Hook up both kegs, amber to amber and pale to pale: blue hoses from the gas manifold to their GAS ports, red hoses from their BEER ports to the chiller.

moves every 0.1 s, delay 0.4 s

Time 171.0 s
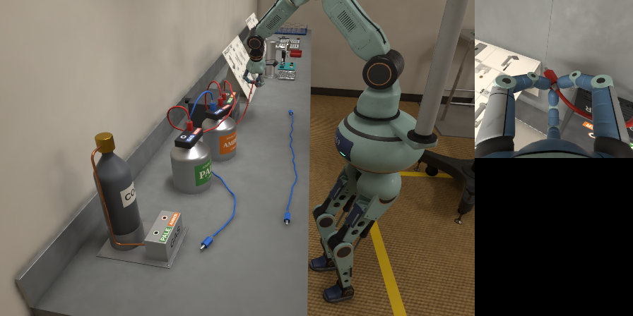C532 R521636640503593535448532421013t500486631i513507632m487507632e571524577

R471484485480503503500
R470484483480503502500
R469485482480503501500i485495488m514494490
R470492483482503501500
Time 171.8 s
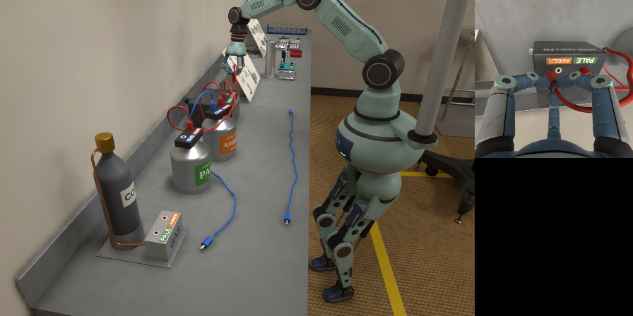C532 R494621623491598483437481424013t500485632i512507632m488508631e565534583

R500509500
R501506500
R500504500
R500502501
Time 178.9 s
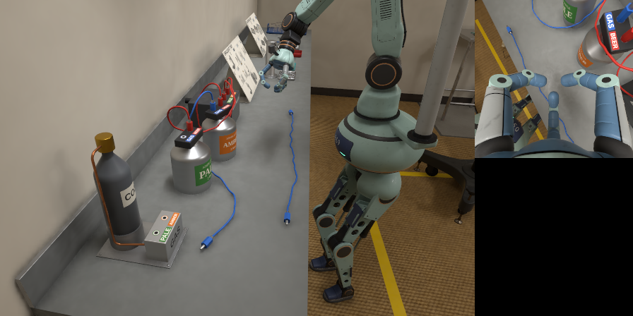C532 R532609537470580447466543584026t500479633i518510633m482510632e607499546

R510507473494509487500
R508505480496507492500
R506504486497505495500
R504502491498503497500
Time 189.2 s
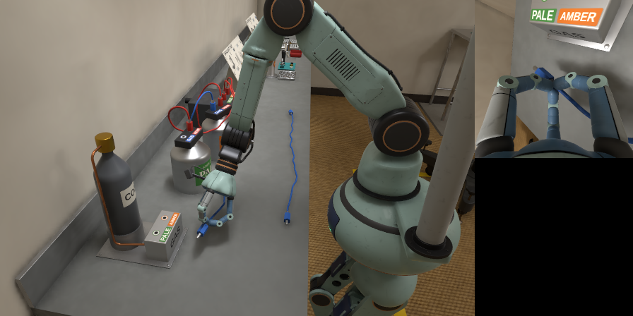C532 R477656414467576443538565565003t500491628i509503631m490504631e525528443

Rt500500501i495500498
Rm505499498
R500501501
R501507503
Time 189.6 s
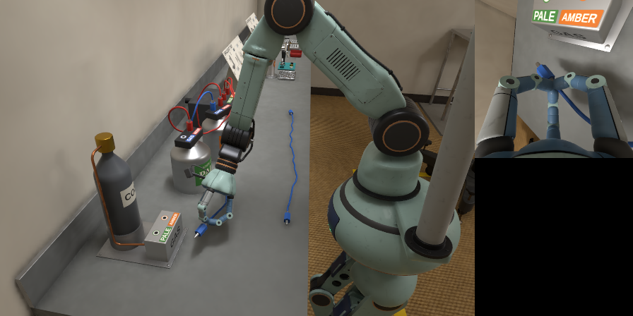C532 R477656414467575443538566565002t500491630i508502631m491503632e525527443

R503514507t500501500
R505522510m505498497
R505521510501499500500i494499497
R503511505
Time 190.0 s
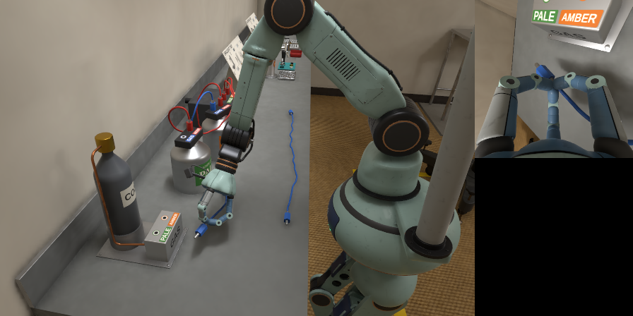C532 R477656414467575443538566565002t500491631i508502632m492504632e525527443

hold
Rt500501500
R500502500
R501508501t500497500i499502498m501501498
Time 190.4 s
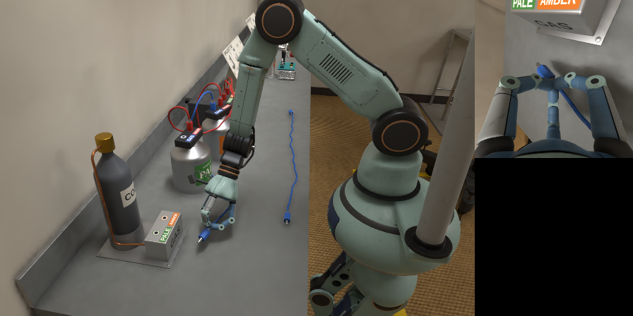C532 R479664418468576443537565566002t500491631i508502632m492504632e521533447

R502512502499499500500t500491502i506506500m494505500
R501512502t500489502i509508500m491507500
R502508503i509507501m491506501
R504499505
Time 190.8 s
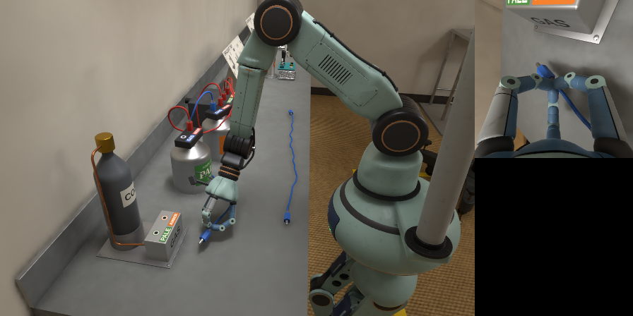C532 R479665418468576443537565566002t500491631i508502632m492503632e520534447

R505492507
R504491507m499500500
R503493506
R502496504
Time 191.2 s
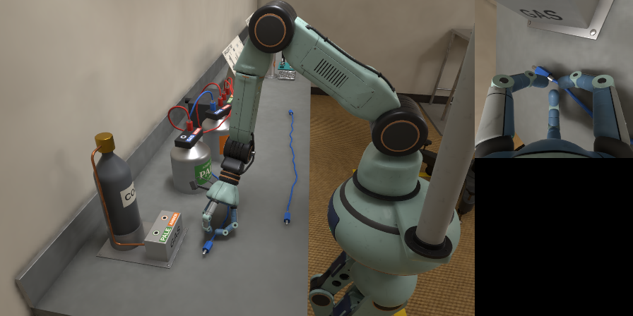C532 R480669419468575442536566566022t500481633i516509632m484510632e518538449

R501497502
R501497501
R501498501
hold
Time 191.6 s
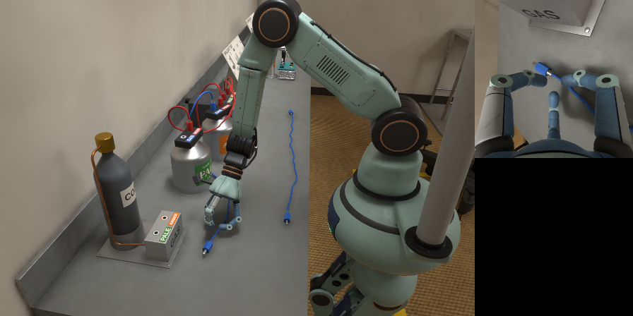C532 R481666422468575442536566566025t500480633i518511633m482510633e520535450

hold
R498504495500497500500t500502500i498499500m502499500
R496507490500494500500t500503498i497498498m504498498
R495509487500491500500t500501500i500499500m501500500
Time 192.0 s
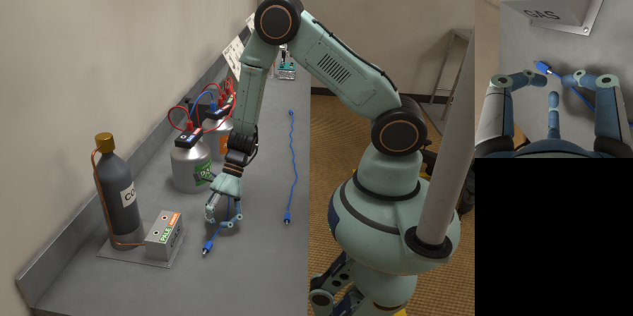C532 R482665423468575442536566566025t500480633i518511633m482510633e521534451

R495509487500489500500i499499500m501500500
R495510487500490500500i500500501
R496511487500493500500
R498511490
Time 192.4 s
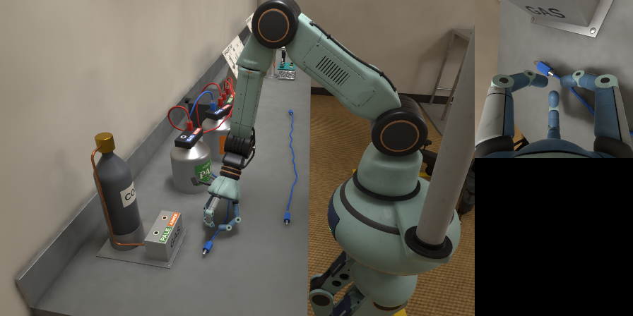C532 R481667420472575441532566568021t500482632i516510632m484509632e520536450

R499509494500499500500
R498506494
R498503493t500505499i496498500m504498500
R497503492
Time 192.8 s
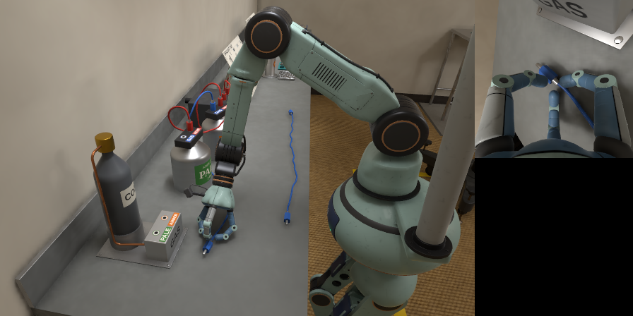C532 R479671414480576438523566572021t500481633i516509633m484509632e515541447

R497503492t500502500i496499501
R499504495t500499500i500501500
R500505498t500503499i495498497m505497497
R500506499t500504498m504498497
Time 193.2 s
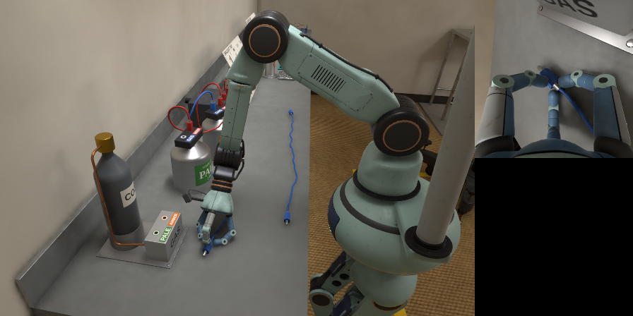C532 R479673412480576438523565572017t500483632i515508632m486508632e514543445

hold
R500502499t500505498i494498497m505498497
R500497499
R500492499t500506497i493497495m506497495
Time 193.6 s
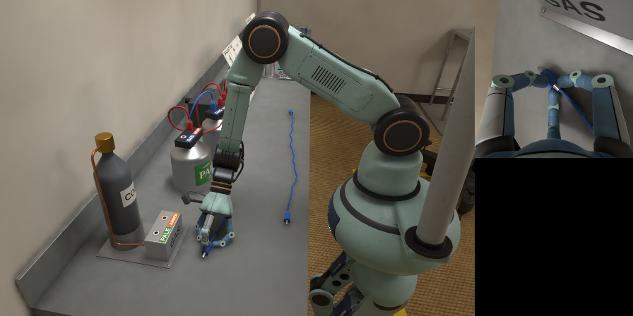C532 R478673410480576438523566572016t500482632i514507633m487507633e513543444

R499488500i492496494m508496494
R499484500i491496494
R500481500m509495494
R500477500t500504499i490495493m510495493
R500476500t500504498i489495492m511495492
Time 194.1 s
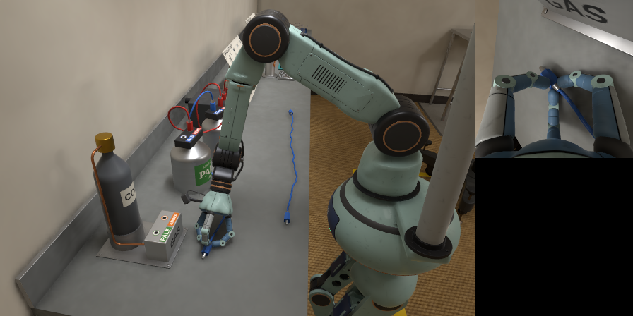C532 R478671410480576438523565572014t500485631i514507633m487507633e514542444

R500478500
R500483500t500505497i488495491m512494491
R500489500i487494490m513494490
R500494500t500506497i486494490m513493490
